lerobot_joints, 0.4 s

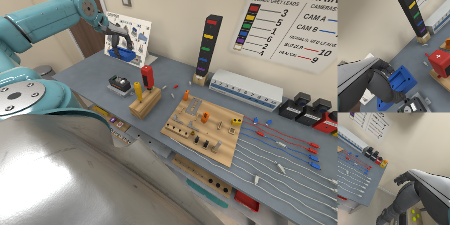R joints 109 93 -66 115 -88 91 -158, 369 -448 405, 0 0 -100, 100 0 0, 96, tips 15 -12 123, 21 106 124, 4 106 125. L joints 90 104 -81 94 88 -58 4, 374 630 255, -1 2 -100, -97 -23 0, 52, tips 16 -12 124, 21 -79 125, 4 -80 125. Torso joints 380. Base. Head 45 52. Camera 98 53 569, 43 43 -79, 71 -71 0
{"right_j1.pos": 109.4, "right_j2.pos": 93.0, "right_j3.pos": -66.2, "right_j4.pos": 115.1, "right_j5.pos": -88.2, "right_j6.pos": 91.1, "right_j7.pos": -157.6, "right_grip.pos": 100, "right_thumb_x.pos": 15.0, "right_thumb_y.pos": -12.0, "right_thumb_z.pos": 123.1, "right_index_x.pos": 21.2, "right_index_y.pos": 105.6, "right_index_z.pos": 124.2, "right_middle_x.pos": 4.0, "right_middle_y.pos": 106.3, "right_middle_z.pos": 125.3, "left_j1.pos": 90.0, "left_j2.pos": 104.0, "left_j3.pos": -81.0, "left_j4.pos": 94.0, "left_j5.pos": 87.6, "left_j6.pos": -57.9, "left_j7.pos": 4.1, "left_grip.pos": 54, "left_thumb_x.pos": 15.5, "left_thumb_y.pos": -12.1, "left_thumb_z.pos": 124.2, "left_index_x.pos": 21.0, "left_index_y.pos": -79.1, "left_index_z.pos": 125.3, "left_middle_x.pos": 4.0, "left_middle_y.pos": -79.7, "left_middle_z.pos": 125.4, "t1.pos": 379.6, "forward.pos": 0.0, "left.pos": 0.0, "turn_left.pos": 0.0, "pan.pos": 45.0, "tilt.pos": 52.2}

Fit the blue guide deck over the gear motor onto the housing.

{"right_j1.pos": 109.2, "right_j2.pos": 93.1, "right_j3.pos": -66.4, "right_j4.pos": 115.2, "right_j5.pos": -88.3, "right_j6.pos": 90.9, "right_j7.pos": -157.6, "right_grip.pos": 100, "right_thumb_x.pos": 15.0, "right_thumb_y.pos": -12.0, "right_thumb_z.pos": 123.1, "right_index_x.pos": 21.2, "right_index_y.pos": 105.6, "right_index_z.pos": 124.3, "right_middle_x.pos": 4.0, "right_middle_y.pos": 106.3, "right_middle_z.pos": 125.3, "left_j1.pos": 90.1, "left_j2.pos": 105.5, "left_j3.pos": -93.5, "left_j4.pos": 82.8, "left_j5.pos": 98.2, "left_j6.pos": -46.2, "left_j7.pos": -12.9, "left_grip.pos": 39, "left_thumb_x.pos": 17.2, "left_thumb_y.pos": -37.0, "left_thumb_z.pos": 119.5, "left_index_x.pos": 20.4, "left_index_y.pos": -62.6, "left_index_z.pos": 122.5, "left_middle_x.pos": 4.3, "left_middle_y.pos": -70.2, "left_middle_z.pos": 123.4, "t1.pos": 380.8, "forward.pos": 0.0, "left.pos": 0.0, "turn_left.pos": 0.0, "pan.pos": 45.0, "tilt.pos": 52.2}
